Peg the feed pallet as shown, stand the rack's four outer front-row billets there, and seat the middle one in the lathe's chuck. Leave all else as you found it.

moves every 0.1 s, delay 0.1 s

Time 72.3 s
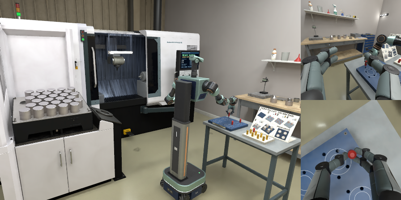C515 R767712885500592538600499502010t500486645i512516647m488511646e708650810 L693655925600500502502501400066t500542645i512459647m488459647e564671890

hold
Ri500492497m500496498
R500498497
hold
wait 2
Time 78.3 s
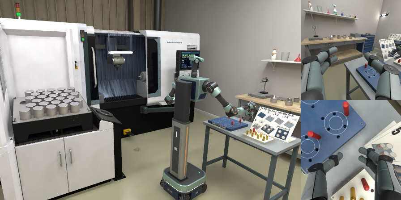C515 R789706802507591541599498488038t500472645i512527646m488527646e714662745 L693655925600500501501501400066t500542645i512459647m488459647e564671890

R517498436502503501500
R514506448502502501500
R511516462
R506524480501501500500
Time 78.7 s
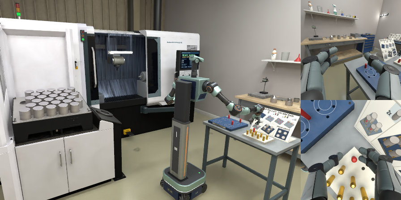C515 R796708778507590544599500485038t500472645i512527646m488527646e716652728 L693655925600500501501501400066t500542645i512459647m488459647e564671890

R502528493
R499526500
R499519500
R499511499
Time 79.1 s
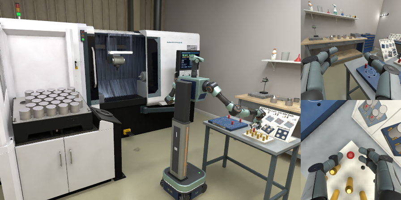C515 R797718775507589544599500484038t500472645i512527646m488527646e716654731 L694655925600500502502501400066t500542645i512459647m488459647e564671890

R499504499
hold
hold
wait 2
R498499501
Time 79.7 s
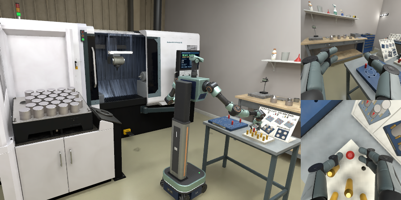C515 R797721775508589544599499484038t500472645i512527646m488527646e716655733 L693655925600500502502501400066t500542645i512459647m488459647e564671890

R498499502
hold
hold
hold
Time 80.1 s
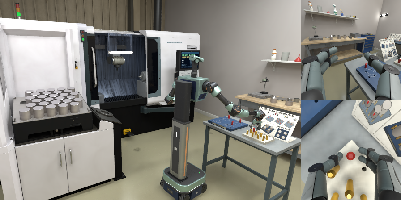C515 R797721775508589544599499484038t500472645i512527646m488527646e715655733 L694655925600500502502501400066t500542645i512459647m488459647e564671890

Rt500504500i500495500m500496500
hold
Rt500504500
Rt500504500i500495500m500496500
Rt500504500i500495500
Rt500504500i500495500m500496500
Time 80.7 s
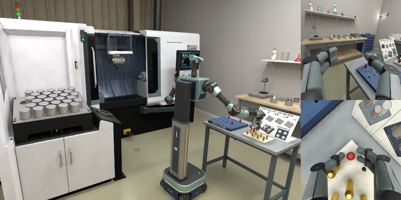C515 R797721775508589544599499484027t500477645i512521646m488522646e715655733 L694655925600500502502501400066t500542645i512459647m488459647e564671890

Rt500504500i500495500m500496500
Rt500504500i500495500
Rt500504500i500495500m500496500
Rt500504500i500495500
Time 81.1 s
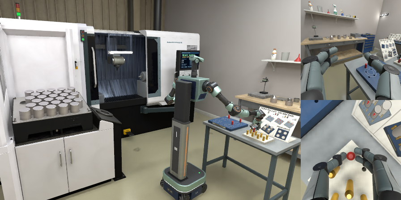C515 R797721775508589544599499484017t500482645i512515647m488518646e715655733 L694655925600500502502501400066t500542645i512459647m488459647e564671890

Rt500504500i500495500m500496500
Rt500499500i500495500
Rt500502499i500499499m500499500
Rt500506498i500497498m500498499
